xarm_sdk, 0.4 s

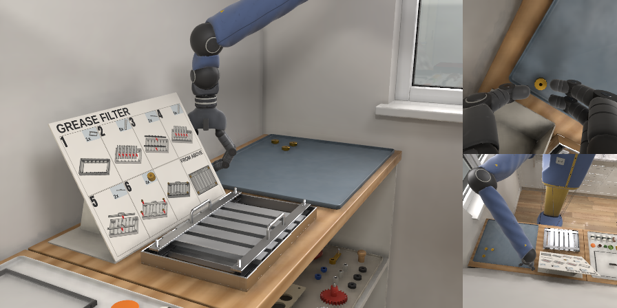R 895 -154 41, 0 0 -100, -82 -57 0, 32, tips 0 -28 158, 15 26 160, -15 27 160. Base. Camera 56 973 488, 54 -80 -28, -83 -56 -1
arm.set_servo_cartesian([895.5, -154.0, 40.7, 179.9, 0.0, -55.2])
arm.set_gripper_position(179)
arm.move_thumb(0.0, -28.2, 158.4)
arm.move_index(15.2, 26.1, 160.3)
arm.move_middle(-15.2, 26.6, 160.1)
base.move(0.0, 0.0, 0.0)

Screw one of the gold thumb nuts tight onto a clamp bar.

arm.set_servo_cartesian([895.5, -154.1, 16.5, 179.9, -0.1, -55.2])
arm.set_gripper_position(178)
arm.move_thumb(0.0, -27.9, 158.3)
arm.move_index(15.2, 25.7, 159.9)
arm.move_middle(-15.2, 26.5, 160.0)
